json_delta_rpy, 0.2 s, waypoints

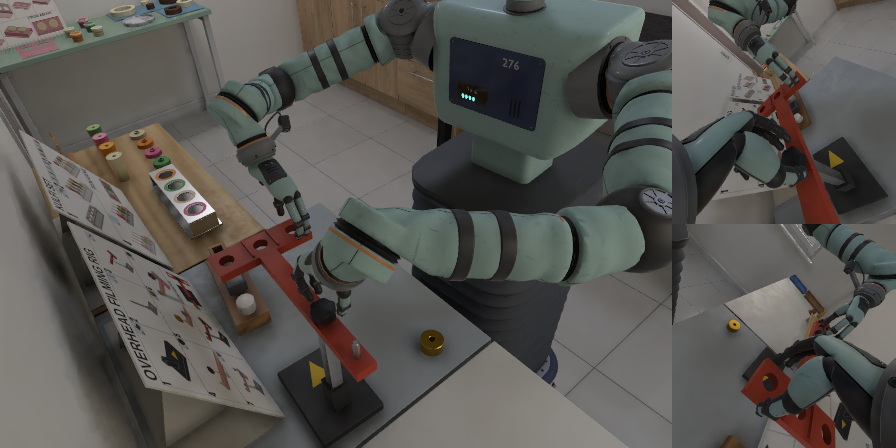R 486 -102 253, 0 0 -100, 13 99 0, 61, tips 13 3 105, 21 76 105, 6 76 105. L 563 90 270, 0 0 -100, -7 100 0, 38, tips 15 -14 104, 20 -65 106, 3 -64 105. Base. Camera 796 450 761, -45 -62 -64, -76 65 -9

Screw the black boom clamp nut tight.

{"right": {"position": {"x": -0.3, "y": 0.1, "z": 16.6}, "thumb": {"thumb_x": 0.0, "thumb_y": 0.5, "thumb_z": -0.1}, "index": {"index_x": 0.0, "index_y": -0.2, "index_z": -0.1}, "middle": {"middle_x": 0.0, "middle_y": -0.1, "middle_z": -0.1}}, "left": {"position": {"x": -31.1, "y": 4.0, "z": -1.4}, "rotation": {"roll": 0.5, "pitch": 0.2, "yaw": 6.0}, "grip": 0.58, "thumb": {"thumb_x": -2.0, "thumb_y": 6.0, "thumb_z": 0.0}, "index": {"index_x": 0.0, "index_y": -6.0, "index_z": -1.0}, "middle": {"middle_x": 2.0, "middle_y": -8.0, "middle_z": -1.0}}, "base": {"forward": 0.2, "left": 0.2, "turn_left": 0.0}}
